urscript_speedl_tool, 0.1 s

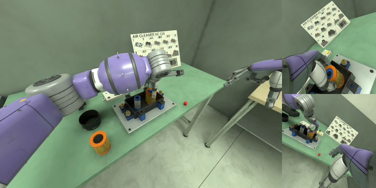R 350 215 252, 0 100 -1, -43 1 90, 96, tips 15 -12 123, 23 106 124, 6 106 125, -10 41 66. L 53 331 397, 0 100 0, 16 0 -99, 48, tips 15 -11 124, 24 -74 125, 6 -75 125, -11 -43 56. Base. Head 0 41. Camera 1267, 0 66 75, 100 0 0

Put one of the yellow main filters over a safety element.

speedl(in_tool([0.000, 0.000, 0.000, 0.00, 0.00, 0.00]), a=5) # right
rq_move(0) # right
set_thumb([0.000, 0.000, 0.000]) # right
set_index([0.000, 0.000, 0.000]) # right
set_middle([0.000, 0.000, 0.000]) # right
set_ring([0.000, 0.000, 0.000]) # right
speedl(in_tool([0.000, 0.000, 0.000, 0.00, 0.00, 0.00]), a=5) # left
rq_move(117) # left
set_thumb([-0.004, 0.068, 0.003]) # left
set_index([0.004, -0.053, 0.004]) # left
set_middle([0.000, -0.052, 0.006]) # left
set_ring([0.000, 0.000, 0.000]) # left
set_base([0.000, 0.000, 0.00])
set_head([0.00, 0.00])
